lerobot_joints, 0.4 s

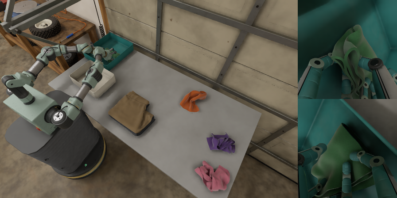R joints 97 -2 -110 40 -115 59 31, 796 -5 855, 66 6 -74, -74 -7 -67, 40, tips 0 -54 147, 13 6 146, -14 6 147. L joints 99 15 -111 58 -116 51 32, 793 101 850, 68 -12 -72, 71 -13 69, 16, tips 0 14 149, 13 -11 147, -13 -11 147. Torso joints 198. Base. Camera -98 -925 1959, 48 28 -83, 50 -87 0
{"right_j1.pos": 97.3, "right_j2.pos": -2.2, "right_j3.pos": -110.1, "right_j4.pos": 39.9, "right_j5.pos": -115.0, "right_j6.pos": 58.6, "right_j7.pos": 31.4, "right_grip.pos": 28, "right_thumb_x.pos": 0.0, "right_thumb_y.pos": -54.2, "right_thumb_z.pos": 146.6, "right_index_x.pos": 13.4, "right_index_y.pos": 6.5, "right_index_z.pos": 146.1, "right_middle_x.pos": -14.0, "right_middle_y.pos": 6.0, "right_middle_z.pos": 146.5, "left_j1.pos": 98.8, "left_j2.pos": 14.8, "left_j3.pos": -110.7, "left_j4.pos": 57.8, "left_j5.pos": -116.4, "left_j6.pos": 50.6, "left_j7.pos": 31.8, "left_grip.pos": 11, "left_thumb_x.pos": 0.0, "left_thumb_y.pos": 13.8, "left_thumb_z.pos": 148.6, "left_index_x.pos": 12.9, "left_index_y.pos": -10.9, "left_index_z.pos": 146.8, "left_middle_x.pos": -13.2, "left_middle_y.pos": -10.9, "left_middle_z.pos": 146.9, "t1.pos": 197.7, "forward.pos": 0.0, "left.pos": 0.0, "turn_left.pos": 0.0}

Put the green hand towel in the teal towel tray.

{"right_j1.pos": 97.1, "right_j2.pos": -2.3, "right_j3.pos": -110.1, "right_j4.pos": 39.7, "right_j5.pos": -114.9, "right_j6.pos": 58.5, "right_j7.pos": 31.3, "right_grip.pos": 29, "right_thumb_x.pos": 0.0, "right_thumb_y.pos": -54.5, "right_thumb_z.pos": 146.2, "right_index_x.pos": 14.3, "right_index_y.pos": 8.4, "right_index_z.pos": 146.8, "right_middle_x.pos": -14.3, "right_middle_y.pos": 8.4, "right_middle_z.pos": 146.6, "left_j1.pos": 98.8, "left_j2.pos": 14.8, "left_j3.pos": -110.7, "left_j4.pos": 57.7, "left_j5.pos": -116.4, "left_j6.pos": 50.6, "left_j7.pos": 31.7, "left_grip.pos": 11, "left_thumb_x.pos": 0.0, "left_thumb_y.pos": 18.5, "left_thumb_z.pos": 148.3, "left_index_x.pos": 12.9, "left_index_y.pos": -7.7, "left_index_z.pos": 146.3, "left_middle_x.pos": -12.9, "left_middle_y.pos": -7.9, "left_middle_z.pos": 146.4, "t1.pos": 197.7, "forward.pos": 0.2, "left.pos": 0.1, "turn_left.pos": 0.0}
